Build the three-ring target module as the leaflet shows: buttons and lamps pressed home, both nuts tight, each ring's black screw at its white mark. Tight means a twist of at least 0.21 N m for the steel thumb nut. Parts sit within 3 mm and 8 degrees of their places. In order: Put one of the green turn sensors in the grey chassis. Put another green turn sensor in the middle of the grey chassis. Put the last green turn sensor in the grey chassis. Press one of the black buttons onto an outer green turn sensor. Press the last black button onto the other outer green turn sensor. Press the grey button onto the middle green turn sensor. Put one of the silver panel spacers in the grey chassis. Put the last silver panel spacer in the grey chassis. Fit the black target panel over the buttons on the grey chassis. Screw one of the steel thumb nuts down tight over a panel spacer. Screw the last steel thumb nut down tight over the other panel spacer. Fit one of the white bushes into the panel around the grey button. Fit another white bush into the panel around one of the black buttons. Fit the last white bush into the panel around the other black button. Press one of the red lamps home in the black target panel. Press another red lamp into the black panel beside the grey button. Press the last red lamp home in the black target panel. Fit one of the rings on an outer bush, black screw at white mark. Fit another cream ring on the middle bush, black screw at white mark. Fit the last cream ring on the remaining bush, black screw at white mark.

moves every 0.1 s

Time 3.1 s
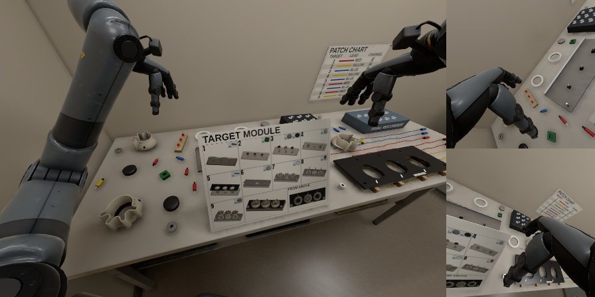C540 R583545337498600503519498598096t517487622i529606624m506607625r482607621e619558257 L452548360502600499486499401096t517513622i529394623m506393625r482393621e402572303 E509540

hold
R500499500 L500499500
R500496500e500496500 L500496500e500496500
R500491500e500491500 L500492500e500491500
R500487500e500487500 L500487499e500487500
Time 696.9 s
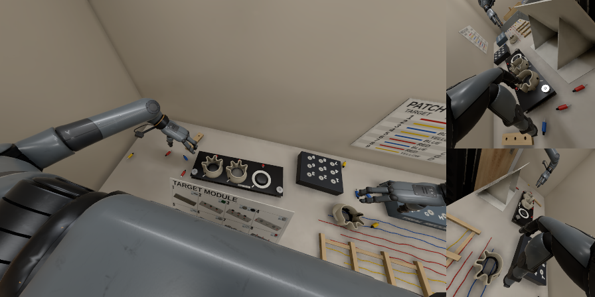C557 R634636275496600499408497540096t517487622i529602625m506607625r487540567e623540210 L447645343499600498402499521096t517511622i529396624m506396625r487460567e381573280 E517557

L484499505500496501500
L491500503
hold
hold
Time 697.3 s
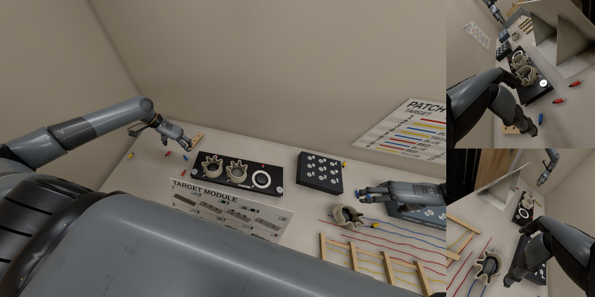C557 R634636275497600499408497540096t517487622i529602625m506607625r487540567e623540210 L443645345498600498402498518096t517511622i529396624m506396625r487460567e380572279 E517557

R500507500t500502501i500503499m500498500
R500515499
R501524497500501500500
R502530496
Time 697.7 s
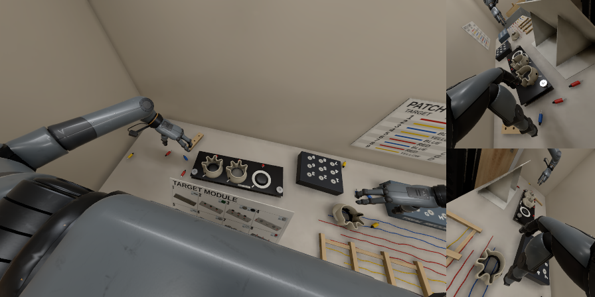C557 R634641275497600499409497540096t517489622i529602625m506605625r487540567e624543212 L443645345498600498402498518096t517511622i529396624m506396625r487460567e380572279 E517557

R503533496500501500500
R502534496
R501534497500501499500
R501533498
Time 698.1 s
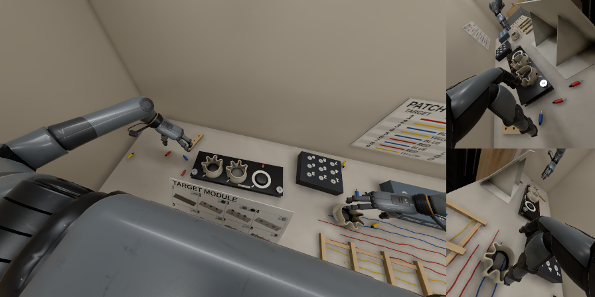C557 R635656273496600499409497542096t517489623i529603625m506605625r487540567e624552216 L443645345498600498402498518096t517511622i529396624m506396625r487460567e380572279 E517557

R501529499
R501525499
R500517500
R500512500
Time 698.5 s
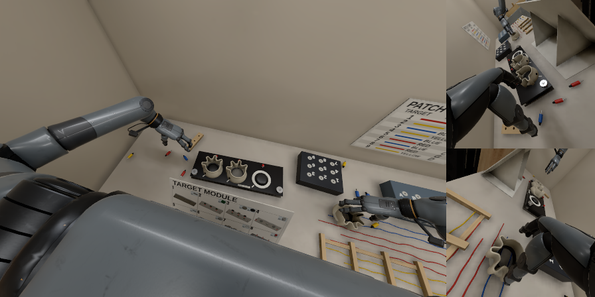C557 R635669273497600499409497542096t517489623i529603625m506605625r487540567e624560219 L443645345498600498402498518096t517511622i529396624m506396625r487460567e380572279 E517557

hold
R500501500
hold
hold
R499500500
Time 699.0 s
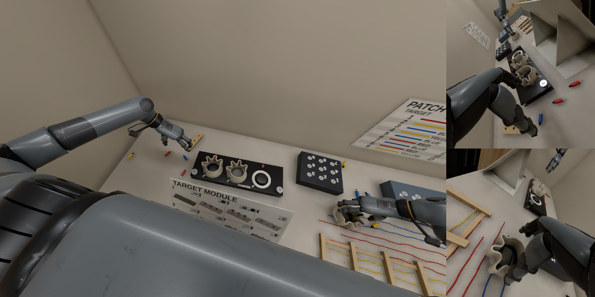C557 R635670273497600499409498542096t517489623i529603625m506605625r487540567e624562219 L443645345498600498402498518096t517511622i529396624m506396625r487460567e380572279 E517557

R500502500
R500504500
R499505500
R500505500
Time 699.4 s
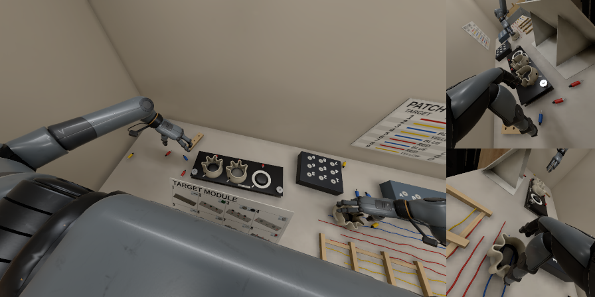C557 R635672273497600499409498542096t517489623i529603625m506605625r487540567e624563220 L443645345498600498402498518096t517511622i529396624m506396625r487460567e380572279 E517557

R500505500
R500505500
R500505500
R500505500
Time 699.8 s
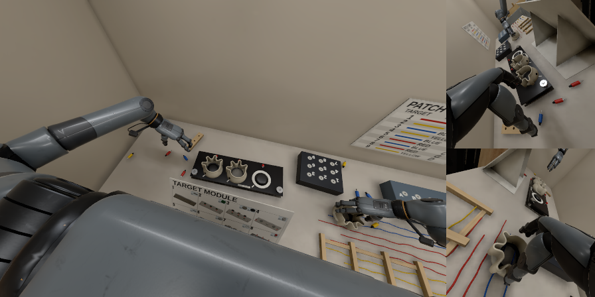C557 R635674273497600499409498542096t517489623i529603625m506605625r487540567e623565220 L443645345498600498402498518096t517511622i529396624m506396625r487460567e380572279 E517557

R499506500
R499506500
R500505500
R500504501
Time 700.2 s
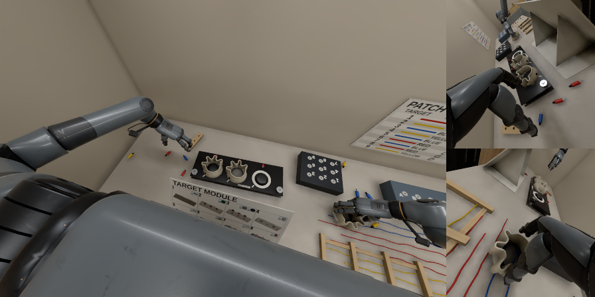C557 R635677273497600499409498542096t517489623i529603625m506605625r487540567e623567221 L443645345498600498402498518096t517511622i529396624m506396625r487460567e380572279 E517557

R500504501
R500503500
R500502499
hold
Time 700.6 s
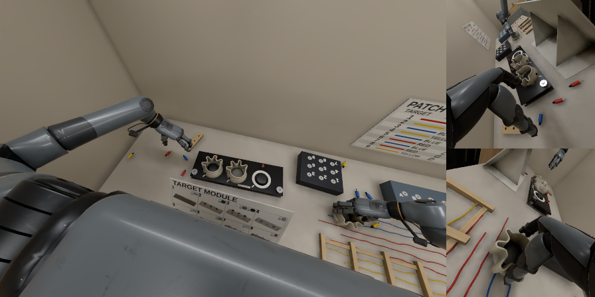C557 R635678273497600499409498542096t517489623i529603625m506605625r487540567e623568222 L443645345498600498402498518096t517511622i529396624m506396625r487460567e380572279 E517557

hold
Rt500505501i500499500m500498500
Rt500509501i500496500m500495500
Ri500497500m500495500
Rt500506500i500500499m500495500
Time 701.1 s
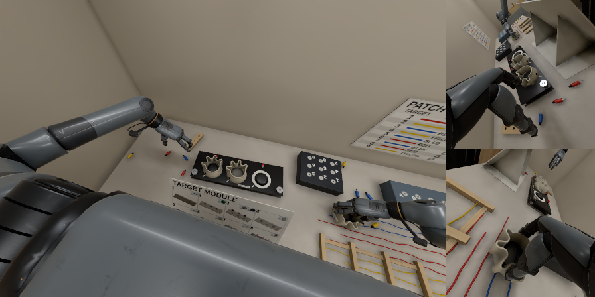C557 R635678273497600499409498542087t517495623i528597626m506601625r487540567e623568222 L443645345498600498402498518096t517511622i529396624m506396625r487460567e380572279 E517557

Rt500499500i501505498m500495500
Rm500495500
Rm500495500
Rm500495500
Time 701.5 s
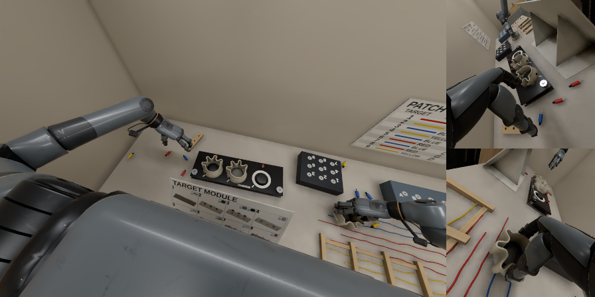C557 R635678273497600499409498542086t517494623i528598626m506595625r487540567e623568222 L443645345498600498402498518096t517511622i529396624m506396625r487460567e380572279 E517557

Rm500495500
Rm500495500
Rm500495500
Rt500508501i500502499m500498500
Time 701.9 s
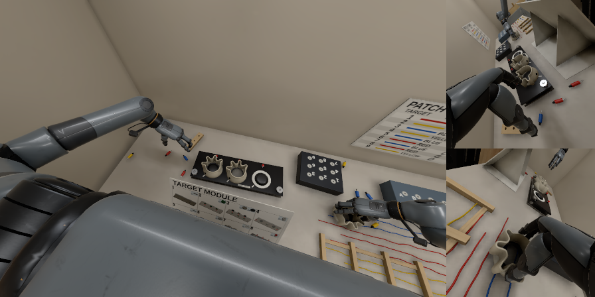C557 R635678273497600499409498542084t517493623i528598626m506590625r487540567e623568222 L443645345498600498402498518096t517511622i529396624m506396625r487460567e380572279 E517557

Rt500516502i500498500m500496499r500500497
Rt500522502i500495501m500492499
Rm500490499r500500497
Ri500495501m500489500r500500497
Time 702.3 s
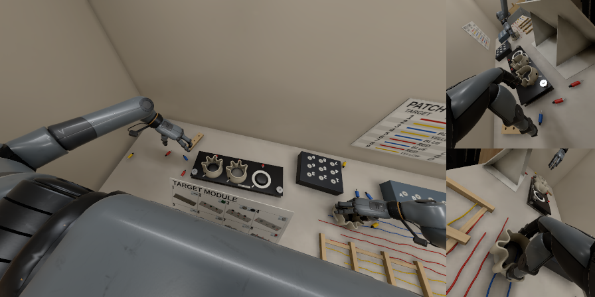C557 R635678273497600499409498542080t516497624i528596626m506591624r487540563e623568222 L443645345498600498402498518096t517511622i529396624m506396625r487460567e380572279 E517557

Rr500500497
Rt502519501m500489499r500500497
hold
R501499500r500500497
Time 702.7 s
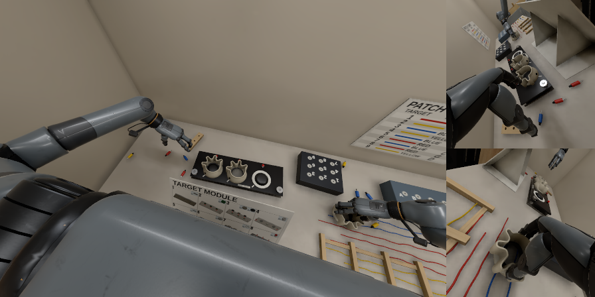C557 R635678273497600499409498542079t517497624i528596627m506591625r487540560e623568222 L443645345498600498402498518096t517511622i529396624m506396625r487460567e380572279 E517557

hold
R500497500
R500496500m500490499r500501499
R500495500
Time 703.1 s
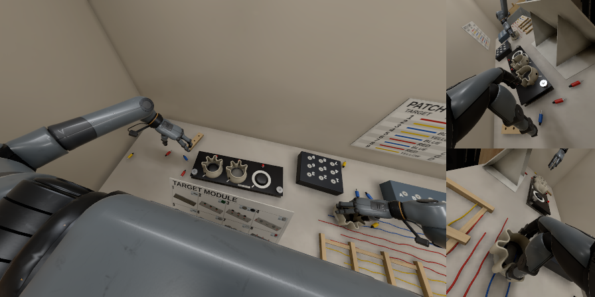C557 R635677273497600499409498542079t517497624i528596627m506591625r487541558e623567221 L443645345498600498402498518096t517511622i529396624m506396625r487460567e380572279 E517557

R499494500
R500494500r500501499
R500495500
R500497500
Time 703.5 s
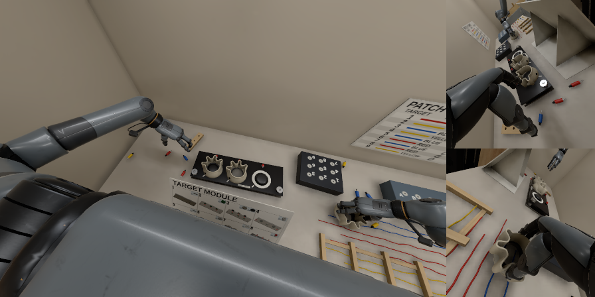C557 R635674273497600499409498542079t517497624i528595627m506591625r487542557e623565221 L443645345498600498402498518096t517511622i529396624m506396625r487460567e380572279 E517557

hold
hold
R499491500
R498482500500498500500
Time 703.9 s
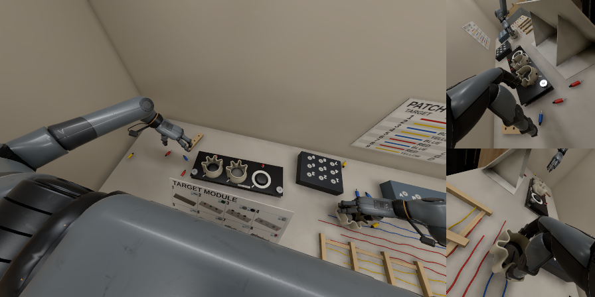C557 R635672273497600499409498542079t517497624i528595627m506591625r487542557e623564220 L443645344498600498402498518096t517511622i529396624m506396625r487460567e380572279 E517557

R496475502500496500500
R492471503500494500500
R490475504500490500500
R487483506500488501500
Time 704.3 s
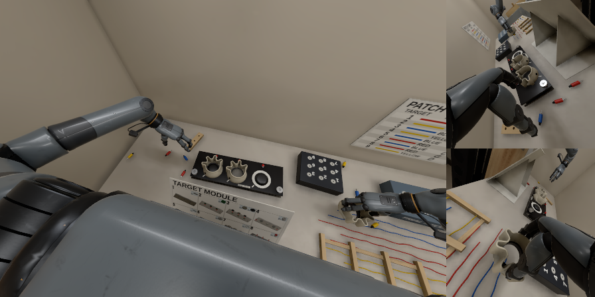C557 R632661275498600499405498530079t517497624i528595627m506591625r487542557e625556218 L443645345498600498402498518096t517511622i529396624m506396625r487460567e380572279 E517557

R484490508500486501500 L500500500
R482495510500484500500
R481498510499483500500e500501516
R481498510499483500500
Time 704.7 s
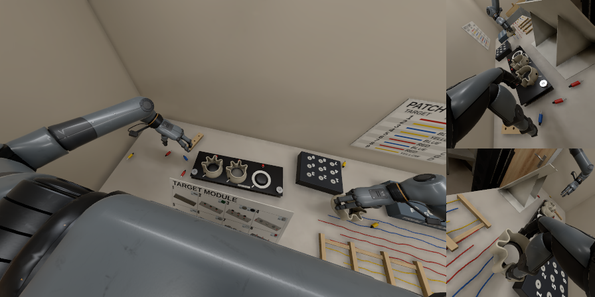C557 R624659279498600498400498506079t517497624i528595627m506591625r487542557e624556222 L443646344498600498402498518096t517511622i529396624m506396625r487460567e380572279 E517557

R481497511500483500500
R481497510500483501500
R482497511500483501500
R482497511500483500500
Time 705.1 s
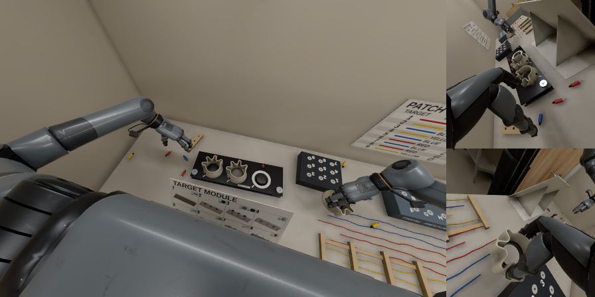C557 R616658284498600498402497480079t517497624i528595627m506591625r487542557e624557229 L443646344498600498402498518096t517511622i529396624m506396625r487460567e380572279 E517557

R481497510500483500500
R480497510500483500500
R481497510500483500500
R481497511500483500500t500519501i500497500r500501500
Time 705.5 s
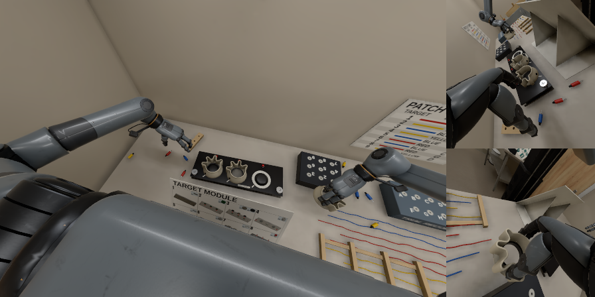C557 R609657288499600498409498458079t517497624i528595627m506591625r487542557e623558236 L443646344498600498402498518096t517511622i529396624m506396625r487460567e380572279 E517557

R481497511499484500500
R481497511500483500500
R481497509500483500500
R481497509500483500500
